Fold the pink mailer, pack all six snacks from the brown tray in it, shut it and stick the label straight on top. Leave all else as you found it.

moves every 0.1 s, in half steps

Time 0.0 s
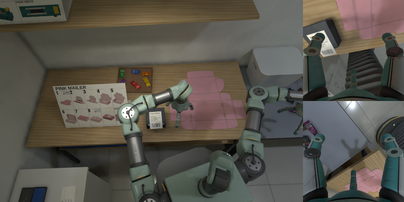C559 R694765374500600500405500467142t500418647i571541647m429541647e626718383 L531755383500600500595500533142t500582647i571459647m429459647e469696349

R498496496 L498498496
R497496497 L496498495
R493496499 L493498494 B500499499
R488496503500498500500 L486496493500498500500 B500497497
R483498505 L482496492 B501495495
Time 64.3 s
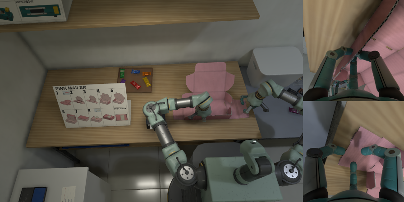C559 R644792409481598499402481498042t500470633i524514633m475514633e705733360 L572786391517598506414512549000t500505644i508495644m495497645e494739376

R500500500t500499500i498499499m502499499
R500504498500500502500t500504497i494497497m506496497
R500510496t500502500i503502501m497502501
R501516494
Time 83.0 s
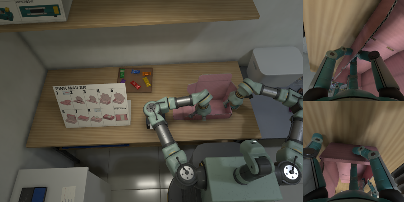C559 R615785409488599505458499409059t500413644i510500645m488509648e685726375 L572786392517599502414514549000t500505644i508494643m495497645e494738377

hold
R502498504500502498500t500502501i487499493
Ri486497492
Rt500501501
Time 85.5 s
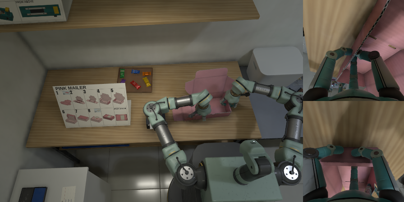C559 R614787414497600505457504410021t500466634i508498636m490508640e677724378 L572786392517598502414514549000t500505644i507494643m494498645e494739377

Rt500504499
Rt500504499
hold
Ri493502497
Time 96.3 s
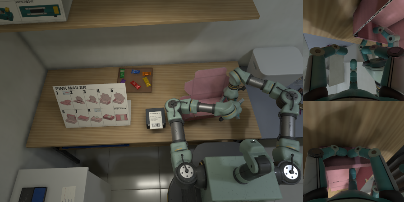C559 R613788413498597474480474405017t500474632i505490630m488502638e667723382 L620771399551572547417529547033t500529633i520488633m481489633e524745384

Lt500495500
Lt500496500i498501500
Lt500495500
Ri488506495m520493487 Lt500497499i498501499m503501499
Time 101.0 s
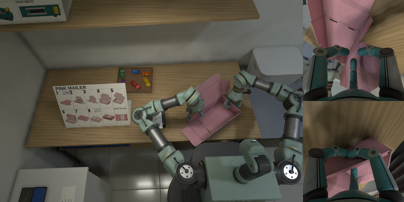C559 R619788408496597475471475408013t500476630i504489630m494506636e676724379 L559766391534594509406533504023t500520632i517491632m483490632e480740369

L405508502473490506500
L450504500
hold
hold
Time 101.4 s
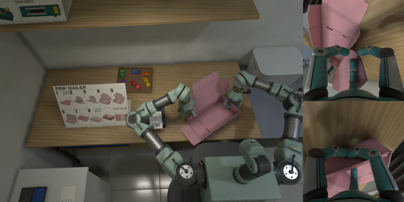C559 R618788408496597475471475408013t500476630i504489629m494506636e676724379 L550767391532595502405532498023t500520632i517491632m484489632e473739363

L502498500500498502500
Lm499502500
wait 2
L500498498
Lm498502500
Lm498503501
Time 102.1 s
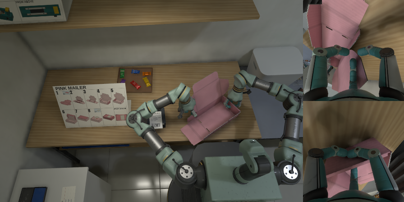C559 R618788408496597475471475408013t500476630i504489629m494506636e676724379 L550768391531595502405531498023t500520633i517491632m484489632e473739363

hold
hold
Lm499502500
hold
hold
hold
hold
hold
Lm500502499
hold
hold
hold
Lm499501500
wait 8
Lm498500501
hold
hold
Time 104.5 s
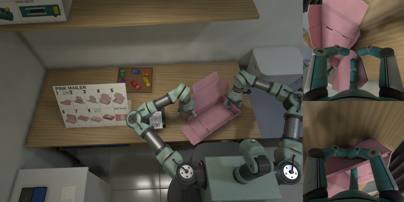C559 R618788408496597475471475408013t500476630i504489629m494506636e676724379 L550767391531595502405531498023t500520633i517491632m483490633e473739363

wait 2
Lm499501500
hold
R502498498500502500500
R500498496502512500500
R499496492504522500500
R499496492504528500500
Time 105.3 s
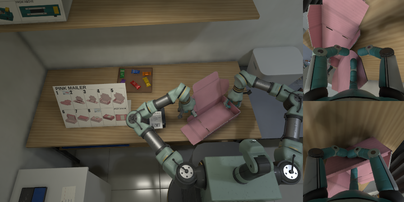C559 R618788408495597476465476409013t500476630i504489629m495506636e677724379 L550768391531595502405531498023t500520633i517491632m483490633e473739363

R499498492504530502500
R499500494504532502500
R499500494504534502500
R499500494504534502500m516487484 Lm501500500
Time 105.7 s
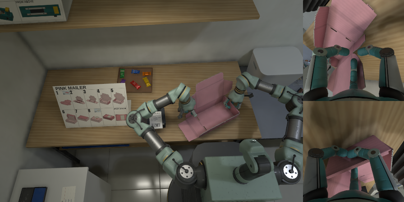C559 R618788407490597480450477417013t500476630i504489629m495506636e681726377 L550768391531595502405531497023t500520633i517491632m482491633e473739363

R499498494504532500500 Lm501499500
R499498494504532500500
R499498494504532500500
R499500494504534500500
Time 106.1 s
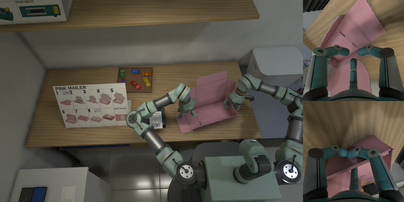C559 R617788407486598484435478427013t500476630i504489629m495506636e684728376 L550768391531595502405531497023t500520633i517491632m483490633e473739363

R500500496504532500500
hold
hold
R500498496500504500500
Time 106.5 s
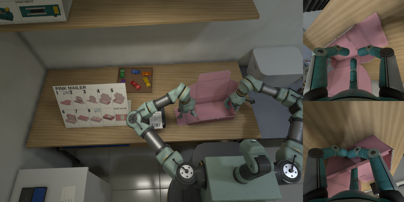C559 R617788407483598488426479436013t500476630i504489629m495506636e686730374 L550768391531595502405531497023t500520633i517491632m483490633e473739363

hold
hold
hold
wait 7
R508496503500504498500
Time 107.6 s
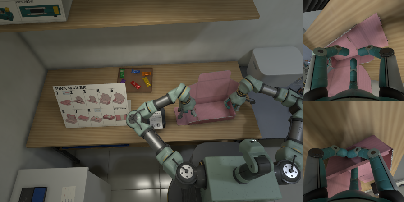C559 R617788406483598488425479437013t500476630i504489629m495506636e686730374 L550768391531595502405531497023t500520633i517491632m483490633e473739363

R518496505500510498500
R525496508500514498500
R528496506500514500500
R520496504500510500500
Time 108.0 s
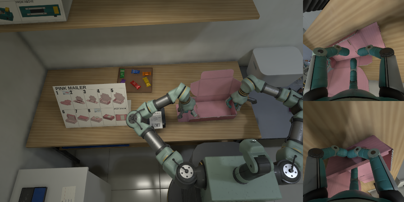C559 R621788408483598489421480442013t500476630i504489629m495506636e688730373 L550768391531595502405531497023t500520633i517491632m483490633e473739363

hold
hold
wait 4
R500496496
hold
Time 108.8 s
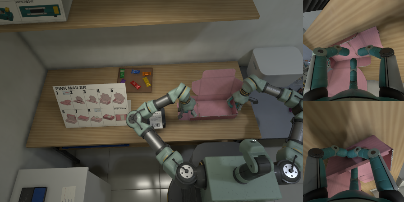C559 R622788408483598489420480443013t500476630i504489629m495506636e689730373 L550768391531595502405531497023t500520633i517491632m483490633e473739363

hold
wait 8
R498498496t500501500i489502493m513489486 L512496495498500500500t500509500i507495500m493496500
R499498494500504498500t500499501i501509499m500496492 L523494492t500514503i515491505m485492505
R501498494500522498500t500497502i516517503m486505496 L523494492t500517510i518490513m482490513
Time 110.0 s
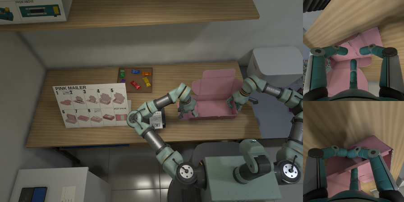C559 R622788408483598489420480444014t500476631i504489629m495506635e689730372 L551767391531595501405531497038t500527633i523487634m477487634e474739364

R502494494500546498500t500496502i520520503m481508497 Lt500520513i515492511m485491511
R502484496500564500500i523520504m481507498 Li511494508m489493508
R500468496500566500500i518516502m485505499
R492434499502544500500i508510501m495502500 Li503498502
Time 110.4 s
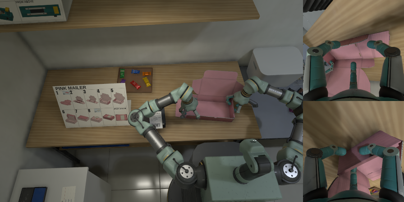C559 R622786407481598494407480470042t500472632i527511632m474515632e691731371 L553767390531595501405531497076t500547647i540477646m460477646e475739365

R486406501504516498500i502507501m501500501 L500498498
R478412502509478493500i498505500
R476440502513450487500i497500500 L500498498
R474470504517430483500i496497500m501499500
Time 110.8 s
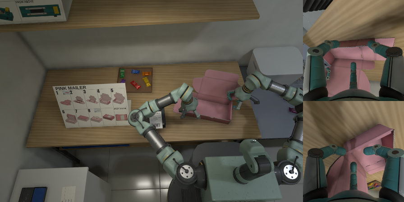C559 R619773408484599498407484466045t500472633i528518633m475515633e688722372 L553767390531595501405531497078t500547646i541477647m459476647e475739365

R474482504519424484500i497496500
R471488506521422484500
R470490503522422482500
R472490504522422482500
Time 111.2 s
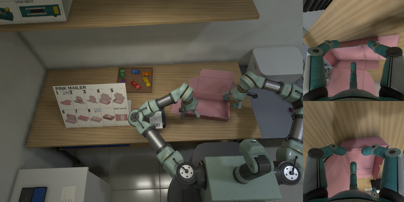C559 R615771410493600505430499429042t500472633i525515632m475514633e682716375 L553767390531595501405531497078t500547646i541477647m459476647e475739365

R472492502522422482500
R474492502521422484500
R474492504521422484500
R474492504522424482500
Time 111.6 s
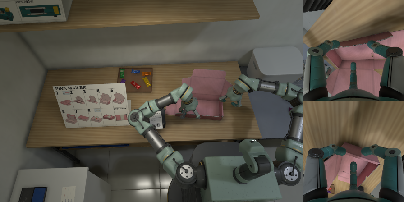C559 R610770411499599515469514406042t500472633i525514632m475514633e677711376 L553767390531595501405531497078t500547646i541477647m459476647e475739365

R476492504519428484500
R482494500515448487500
hold
hold
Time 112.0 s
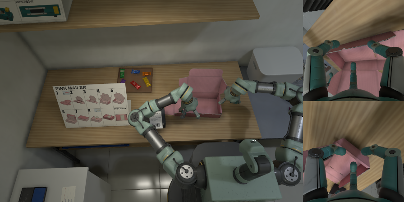C559 R607769412500597524502524403042t500472633i525514632m475514633e674708376 L553767390531595501405531497078t500547646i541477647m459476647e475739365

R500498498
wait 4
L502496496
hold
hold
L500496498
hold
hold
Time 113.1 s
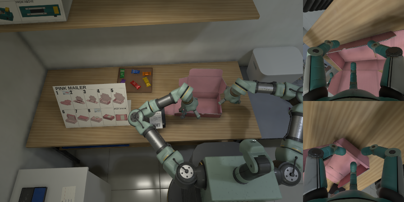C559 R607769412500597525503525403042t500472633i525514632m475514633e674708376 L553767390531595501405531497078t500547646i541477647m459476647e475739365

R502496454496500502500t500501500m501500500
R500496410492502503500t500506498i493496497m508496497
R480496380485504507500t500513494i484491490m516491490
R450502381481508508500t500518490i477486483m523487483
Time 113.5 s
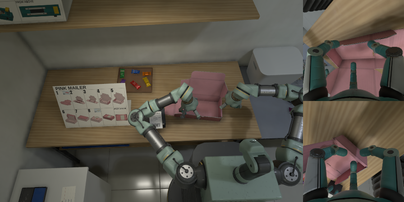C559 R607769401498598521502521402027t500478630i518511629m482510629e677708375 L553767390531595501405531497078t500547646i541477647m459476647e475739365

R413512416477508510500t500515492i481489487m518489487
R385522456477508510500t500491506i510506509m489506509
R381526488479508510500t500484510i512509510
R396520501483506509500i513509509
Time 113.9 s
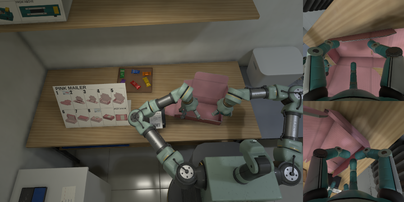C559 R590772390493599509496509400021t500479631i514508629m485508629e664712381 L553767390531595501405531497078t500547646i541477647m459476647e475739365

R434510502489504507500t500496502m494504503
Rt500501500
Rt500502499
hold
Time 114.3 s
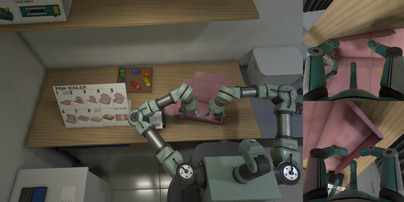C559 R582774391490599505494504400033t500475633i521512632m479512632e658715383 L553767390531595501405531497078t500547646i541477647m459476647e475739365

hold
hold
hold
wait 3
R495512461498518500500
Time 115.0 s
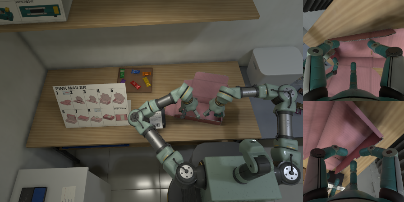C559 R582774391490599505494504400032t500476633i521512632m479512632e658715383 L553767390531595501405531497078t500547646i541477647m459476647e475739365

R488526431498532500500
R488552429498530500500
R494568457500518500500
R499572484
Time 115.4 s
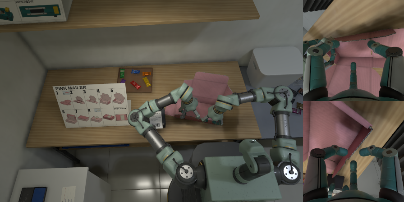C559 R580781381491599505479503402033t500476633i521512632m479512632e655720385 L553767390531595501405531497078t500547646i541477647m459476647e475739365

R502562494
R502538498
R502518496
hold
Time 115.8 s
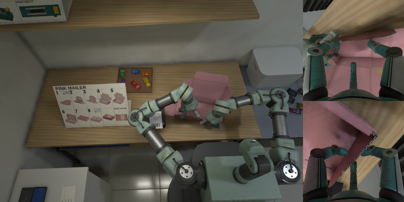C559 R580789381491599505479503402033t500476633i521512632m479512632e655726385 L553767390531595501405531497078t500547646i541477647m459476647e475739365

hold
hold
L502498498
Rt500505500i496498500m504498500
R500496498
